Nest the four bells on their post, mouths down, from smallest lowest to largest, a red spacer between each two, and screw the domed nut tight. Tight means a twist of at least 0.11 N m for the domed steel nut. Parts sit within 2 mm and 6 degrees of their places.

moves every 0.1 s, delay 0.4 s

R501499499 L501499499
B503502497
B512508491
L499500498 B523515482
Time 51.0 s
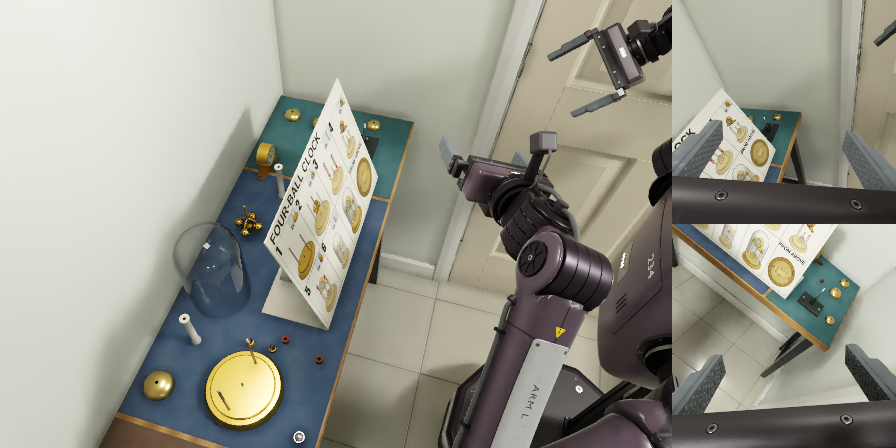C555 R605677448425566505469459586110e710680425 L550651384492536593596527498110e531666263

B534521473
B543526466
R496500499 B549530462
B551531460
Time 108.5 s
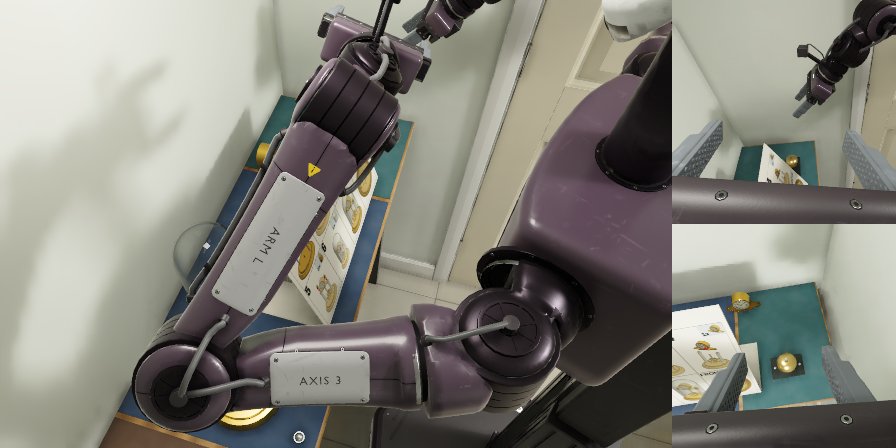C555 R528668476438574524537501593068e645625448 L511610402517536592592527473110e461625290

hold
L500498498
hold
B500501506
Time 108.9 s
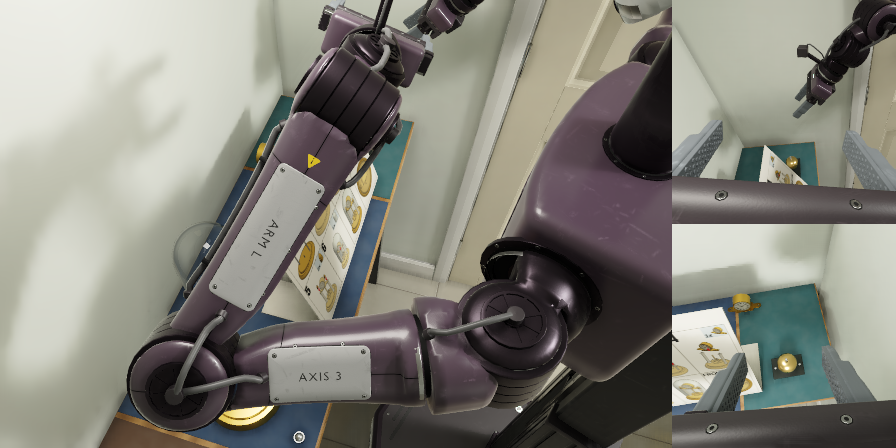C555 R528668476438574524537501593068e645623447 L511609402517536592592527473110e461624290

B498504517
B497507531
B496510543
B495513553
B494515561
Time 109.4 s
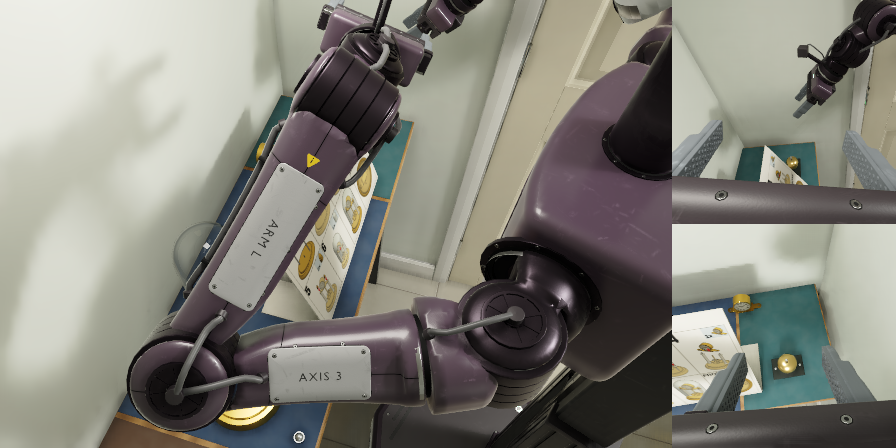C555 R527668475437574523536501593068e642623448 L510609401515536592593527474110e462624286

B493515568
B493516572
B493517573
B493516572
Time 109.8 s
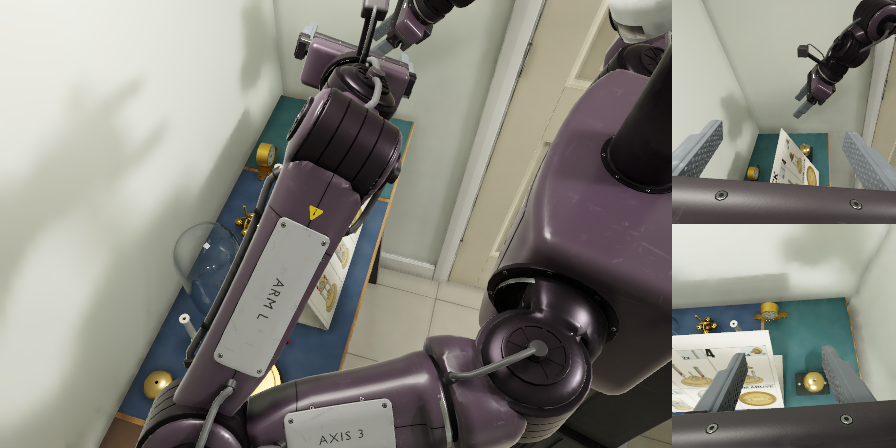C555 R505667460435574514522501598068e621623450 L499609384502536593595527487110e469624261

B493515569
B493514563
B494513554
B496510544
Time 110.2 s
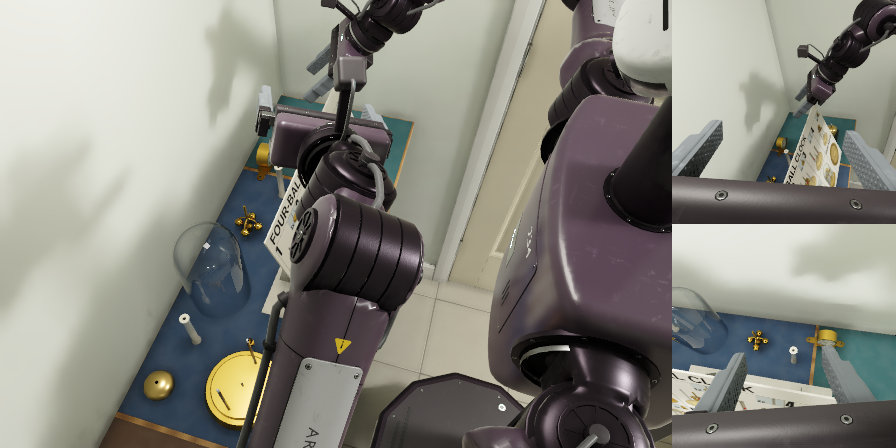C555 R474667428433574498497501600068e592623448 L487609353479536591596527511110e485624230

B497507533
B498505520
hold
hold
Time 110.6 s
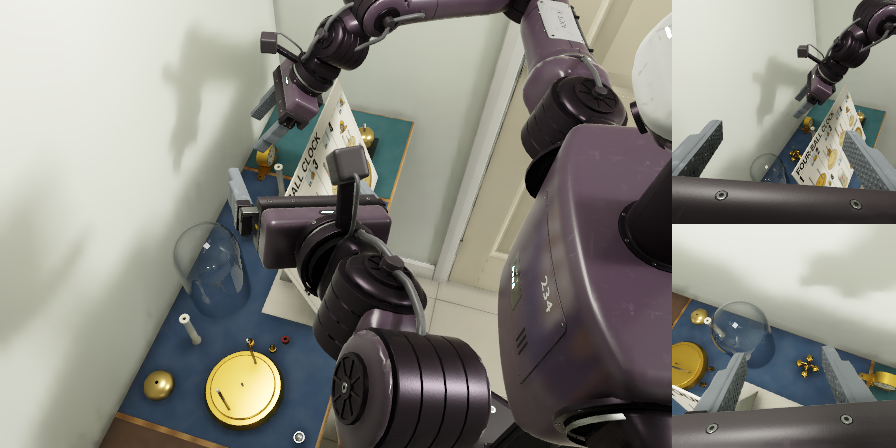C555 R457667401434574487480500598068e571623441 L483609329464536586592527528110e503624209

R501499501
hold
hold
hold
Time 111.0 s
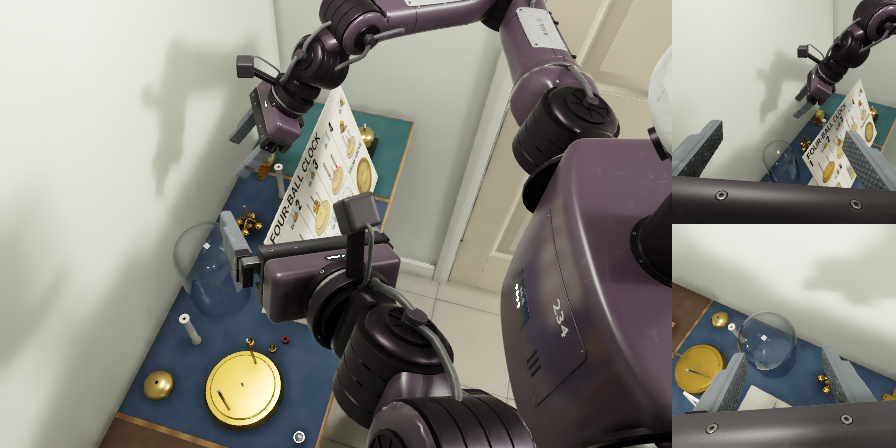C555 R454667395435574484477500597068e566623439 L483609324461536585591527531110e507624205

R505503489500500500460
R507509479
R506510466
R504508455
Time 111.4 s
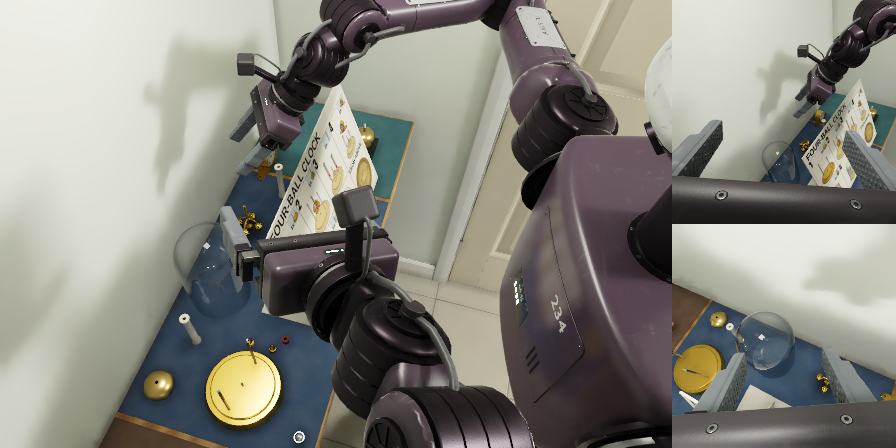C555 R455667396435574484477501597068e566623440 L483609325461536585591527531110e507624205

R502507450500500501500
R500507448
R500510449501500499500
R500514451502499496500e446491480
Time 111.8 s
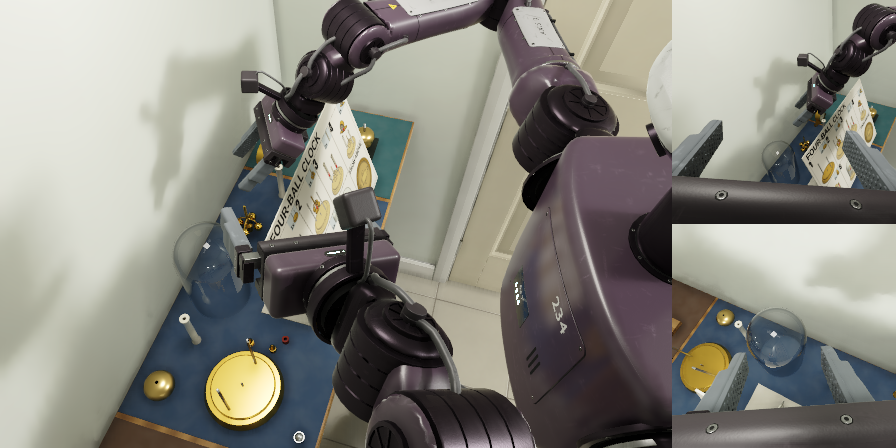C555 R456671385435574484477501597051e560622439 L483609325461536585591527531110e507624205

R502521455503498492500
R504528459504497487500
R507532463505497485500
R509533467506497484500
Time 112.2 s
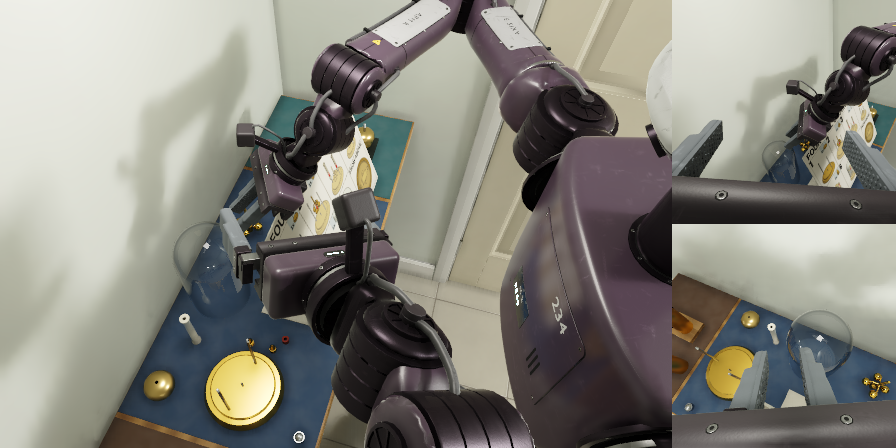C555 R456676362436575484476500597028e539620434 L483609325461536585591527531110e507624205

R511536475506497484500
R512539483506497484500
R513541493506497484500
R514541501505497484500e484511480
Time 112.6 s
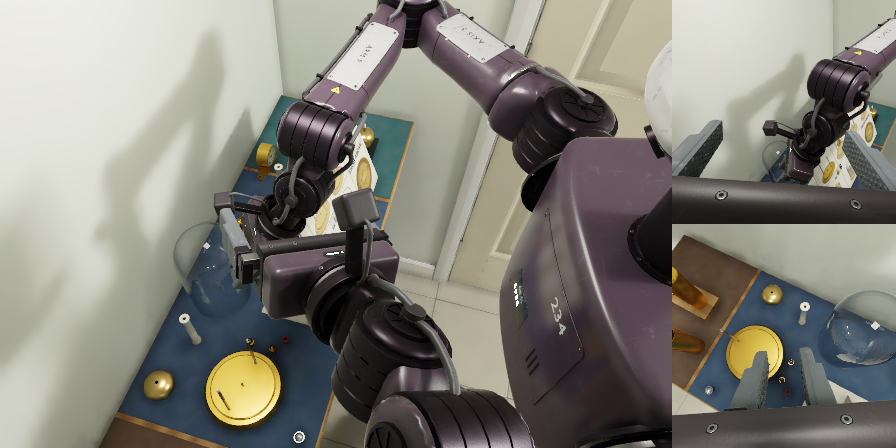C555 R457689345453587487472499596028e517619419 L483609325461536585591527531110e507624205

R513541507505497484500
R512541511505497484500
R513542514506497484500e489511480
R514542518506497484500e488508477
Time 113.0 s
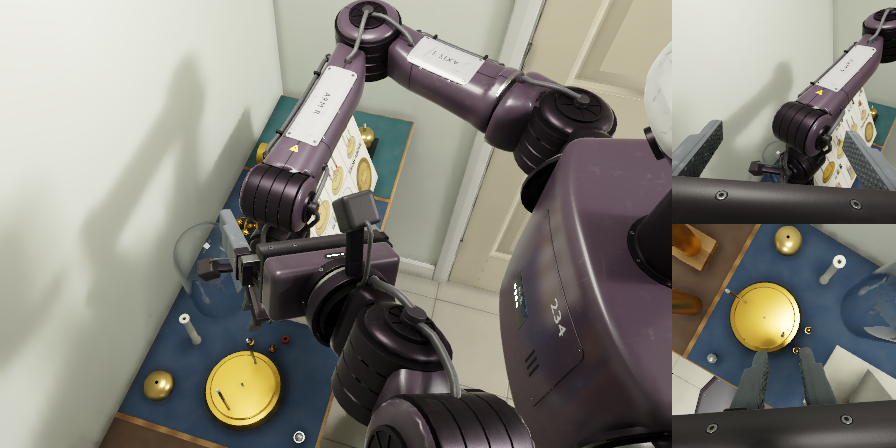C555 R462707339476597494468498595028e507624407 L483609324461536585591527531110e507624205

R512540519505498486500e491512480
R511538517504498489500
R507529511502499494500
R503518506
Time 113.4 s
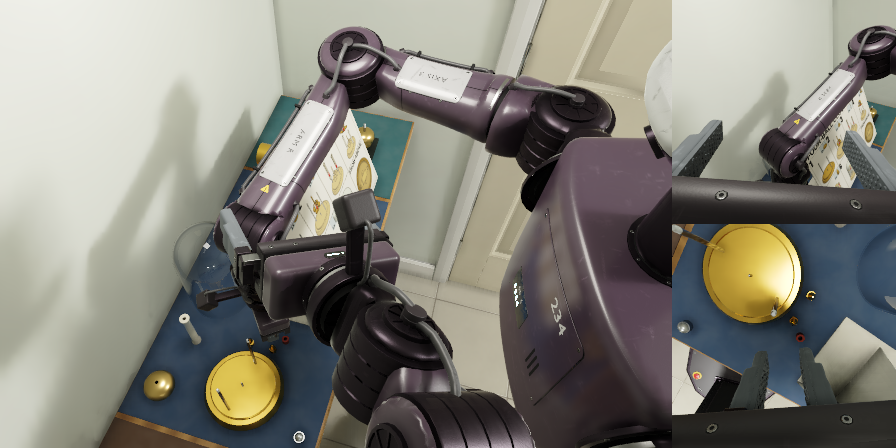C555 R467726344502600502463499593028e502629399 L483609325461536585591527531110e507624205

R502508503500500500500
R502502501
hold
hold
